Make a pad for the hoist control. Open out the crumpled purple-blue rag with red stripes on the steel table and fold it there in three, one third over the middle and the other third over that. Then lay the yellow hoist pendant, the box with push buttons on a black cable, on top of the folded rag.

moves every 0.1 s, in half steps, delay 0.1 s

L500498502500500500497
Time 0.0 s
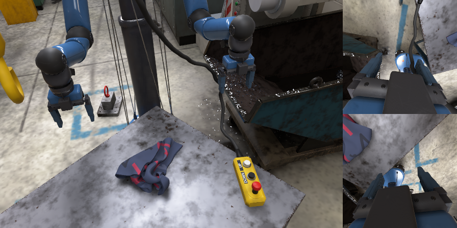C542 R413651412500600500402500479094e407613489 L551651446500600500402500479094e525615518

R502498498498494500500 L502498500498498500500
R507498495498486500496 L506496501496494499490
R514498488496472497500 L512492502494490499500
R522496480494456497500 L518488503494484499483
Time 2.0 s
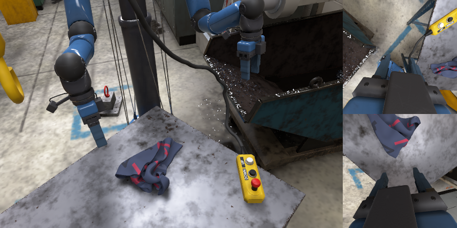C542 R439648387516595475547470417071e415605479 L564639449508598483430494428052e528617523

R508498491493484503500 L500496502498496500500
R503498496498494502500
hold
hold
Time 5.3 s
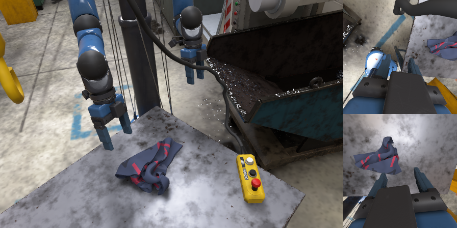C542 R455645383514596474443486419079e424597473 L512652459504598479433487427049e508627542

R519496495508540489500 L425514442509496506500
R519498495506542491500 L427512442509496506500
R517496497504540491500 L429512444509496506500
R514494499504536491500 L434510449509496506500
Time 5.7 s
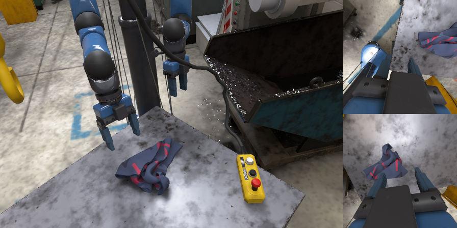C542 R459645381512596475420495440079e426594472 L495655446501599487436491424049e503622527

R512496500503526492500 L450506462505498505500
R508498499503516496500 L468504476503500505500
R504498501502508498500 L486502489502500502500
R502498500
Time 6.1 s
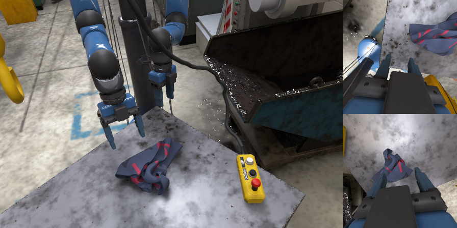C542 R461644381512596475410500455079e428592471 L486657439499600492437493422049e500618520

hold
hold
hold
hold
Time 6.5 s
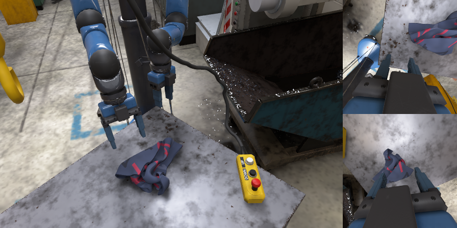C542 R462644381512596475410500456079e428592471 L486657439499600492437493423049e501618520

R500502500 L500502500
R500514500e500514500 L500514500e500514500
R500528502e500532500 L500528500e500532500
R500542502e500542500 L500542502e500542502
R500550500e500542500 L500550500e502542502
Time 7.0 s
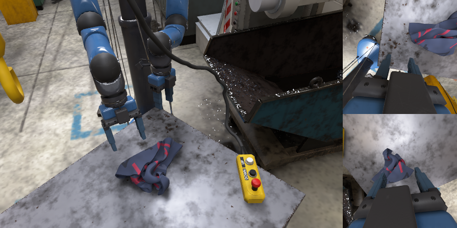C542 R461649381512596475410500456079e427598471 L486661439498600491437492423049e501624520

R500550500e500540500 L500550500e500542502
R500542500e500540500 L500542500e500540500
R500536500e500540500 L500536500e500540500
R500536500e500540500 L500538502e500540500
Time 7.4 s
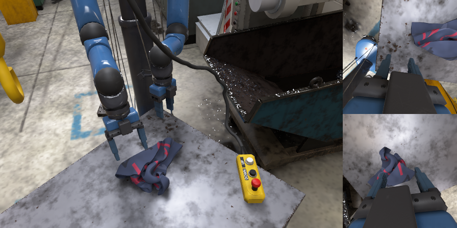C542 R461659381512596475410500456079e427607471 L486672439498600492437493423049e501633520

R500538500e500540500 L500538502e500540502
R500538500e500540500 L500538500e500540500
R500538500e500540500 L500538500e500540500
R500532500e500540500 L500532500e500540500
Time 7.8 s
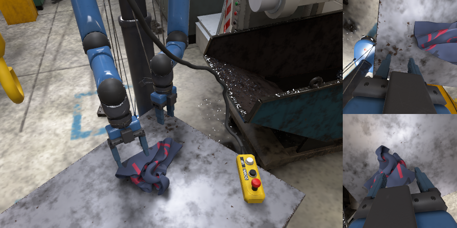C542 R461668381512596475410500456079e427616471 L486680439498600491437492423049e501642520

R500520500e502532500 L500520500e500532498
hold
R502498502
L500498502
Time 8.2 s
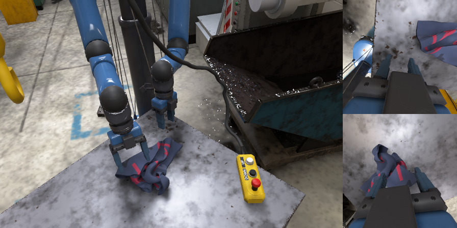C542 R462672381512596475410500456079e428620471 L486684439498600492437492423049e501646520

hold
hold
R500502500500506500500 L509500485502498500500
R500504498500512500500 L520498469504494499500
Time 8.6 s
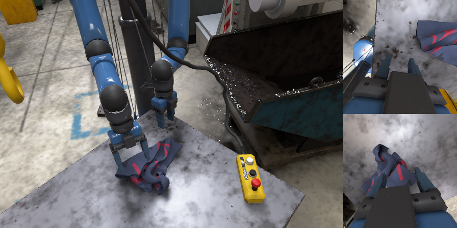C542 R462672381512596475410500456079e428620471 L486684439498600492437493422049e501645519

R502508498500516500500 L531496453506492499500
R504508499500520500500 L537496442508490499500
R504510499500520500500 L538498440508490499500
R504512499500518500500 L531502441506492499500
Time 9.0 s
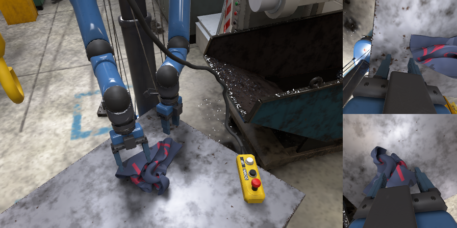C542 R462673381509596474405500468079e429619471 L493683427499600497443497418049e502636506

R502520500500512500500 L518514444504496499500
R500526500 L507522452
R500528500500502500500 L500524465
R500526500 L498524477
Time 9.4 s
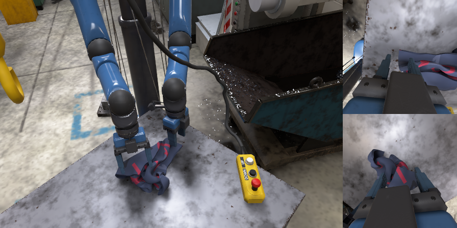C542 R463678380507596473403500475079e430618471 L496687416500600501445501417049e503626495

R500526502 L500522490
R500524502 L500518498
R500520502 L500512500
R500514502 L500510500
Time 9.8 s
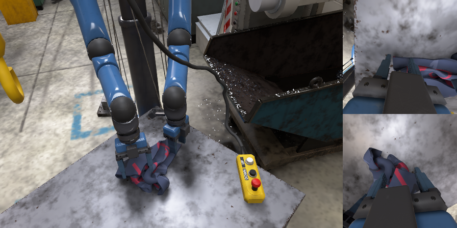C542 R463684381507596473403500476079e430618470 L496692414500600500445500417049e503624493

R500508500
hold
hold
L500504502
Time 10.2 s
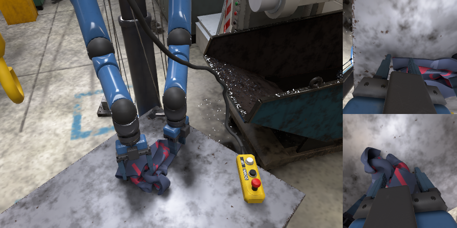C542 R463685381507596473403500476079e430618470 L496692414500600500445499417048e503624493

hold
hold
hold
hold
L500506502
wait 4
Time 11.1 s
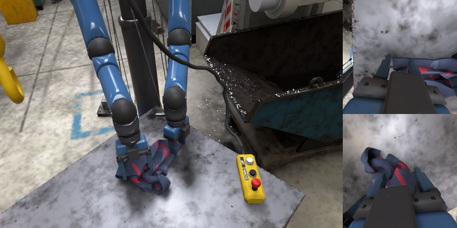C542 R463685381507596473403500476079e430618470 L496692414500600499445499417048e503624493

hold
L502502500502498498496
L504498501
L508500499
L510502500
L508506499
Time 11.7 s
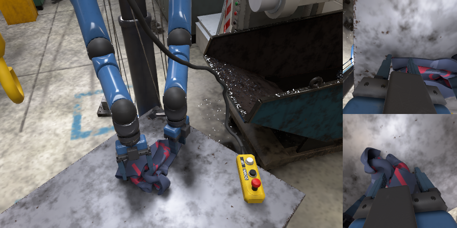C542 R463685381507596473403500476079e430618470 L497692414500600500445500416045e503623493

L504510501
L502512502502500498497
L502514502502500498490
hold
